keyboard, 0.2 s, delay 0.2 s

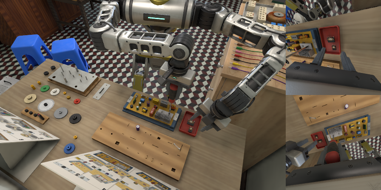R 104 504 421, -1 100 0, -87 -1 49, 29. L 214 623 357, -31 94 15, 64 33 -69, 50. Base. Camera 673, -2 77 64, 100 2 0

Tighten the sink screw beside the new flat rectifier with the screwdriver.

R> a1 f1 s1 e18 x29
